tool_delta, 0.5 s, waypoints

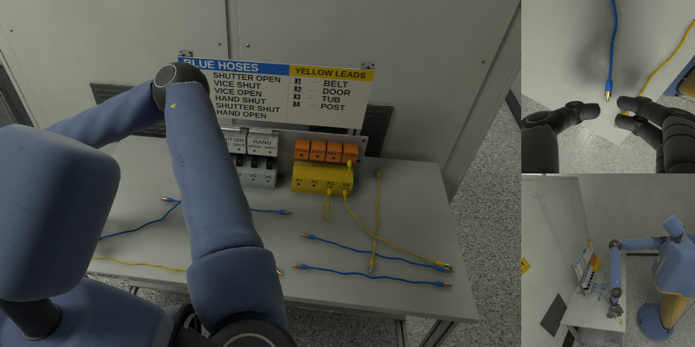R -554 1011 758, -1 100 0, 36 1 -93, 22, tips 0 -23 159, 15 22 160, -15 21 160. Base. Camera 1073, 0 71 71, 100 0 0

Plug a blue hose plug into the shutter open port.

R529499551499501503500t500500500i500500501m500501500 B500500500
